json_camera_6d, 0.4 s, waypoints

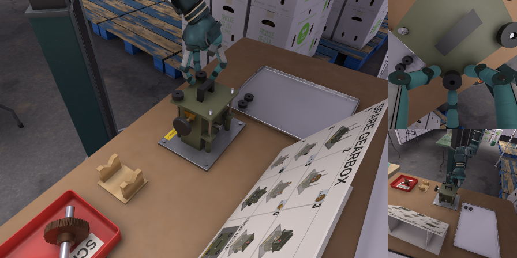R 19 -149 731, -1 71 70, -96 -21 20, 47, tips 0 -31 152, 27 16 152, -28 16 153. Base. Camera 571, 1 -71 -70
{"arm": {"position": [0.019, -0.149, 0.731], "rotation": [-0.295, 0.669, -0.682, -0.955, -0.214, 0.204], "gripper": 0.047, "thumb": [0.000, -0.031, 0.152], "index": [0.027, 0.016, 0.152], "middle": [-0.028, 0.016, 0.153]}, "base": [0.000, 0.000, 0.000]}

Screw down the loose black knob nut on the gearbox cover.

{"arm": {"position": [0.020, -0.149, 0.729], "rotation": [0.472, 0.620, -0.627, -0.882, 0.327, -0.340], "gripper": 0.047, "thumb": [0.000, -0.031, 0.152], "index": [0.028, 0.017, 0.152], "middle": [-0.028, 0.016, 0.152]}, "base": [0.000, 0.000, 0.000]}
